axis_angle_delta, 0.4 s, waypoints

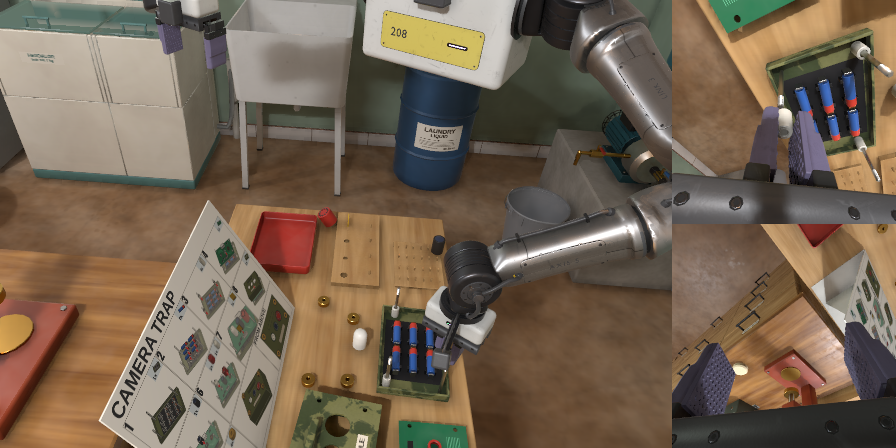R 410 -300 472, 0 0 -100, 0 100 0, 94. L 459 269 126, -1 0 -100, -7 -100 0, 13. Base. Camera 1013 372 803, -67 -40 -63, -55 84 4

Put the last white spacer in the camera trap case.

right position: 0.0 0.0 0.0
left position: 0.0 0.1 -0.6; rotation: 0.42 -0.88 -0.23 0.2; gripper: 0.7
base: 0.0 0.0 0.0
